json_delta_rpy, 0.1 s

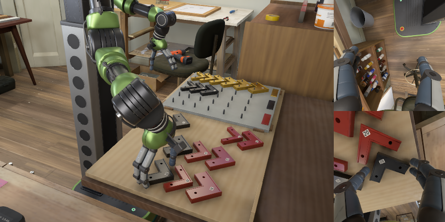R 467 -523 928, 0 0 -100, -32 -95 0, 90, tips 0 -54 145, 12 53 147, -12 53 147. L 136 201 918, 26 -10 -96, -94 22 -27, 126, tips 0 75 145, 12 -74 147, -12 -74 147. Base. Camera 713 -1052 1420, -35 81 -48, 91 41 3

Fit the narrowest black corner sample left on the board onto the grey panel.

{"right": {"grip": 0.72}}
